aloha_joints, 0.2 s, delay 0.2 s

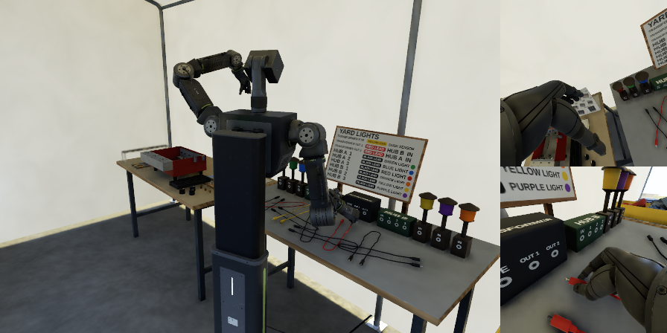R joints -9 14 -10 99 -36 -69 127, 450 -324 854, 60 -1 -80, -2 -100 -1, 2, tips 13 28 104, 13 47 105, 5 38 53, -8 35 47, -18 35 43. L joints -8 131 34 97 117 -70 29, 480 306 1446, 0 0 -100, -100 0 0, 81, tips 13 10 103, 18 -89 104, 3 -90 105, -11 -90 102, -24 -88 86. Torso joints 870. Base. Camera -1125 -606 1570, 84 46 -28, 48 -88 0
[-0.145, 2.287, 0.602, 1.690, 2.039, -1.225, 0.510, 1.00, 0.013, 0.010, 0.103, 0.018, -0.089, 0.104, 0.003, -0.090, 0.105, -0.011, -0.090, 0.102, -0.024, -0.088, 0.086, -0.162, 0.243, -0.171, 1.730, -0.623, -1.198, 2.211, 0.02, 0.013, 0.028, 0.104, 0.013, 0.047, 0.105, 0.005, 0.038, 0.053, -0.008, 0.035, 0.047, -0.018, 0.035, 0.043, 0.870, 0.000, 0.000, 0.000]

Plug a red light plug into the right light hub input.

[-0.145, 2.287, 0.602, 1.690, 2.039, -1.225, 0.510, 1.00, 0.013, 0.010, 0.103, 0.018, -0.089, 0.104, 0.003, -0.090, 0.105, -0.011, -0.090, 0.102, -0.024, -0.088, 0.086, -0.146, 0.228, -0.024, 1.763, -0.508, -1.281, 2.218, 0.00, 0.015, 0.048, 0.096, 0.018, 0.027, 0.096, 0.005, 0.038, 0.053, -0.008, 0.034, 0.048, -0.018, 0.035, 0.043, 0.870, 0.000, 0.000, 0.000]
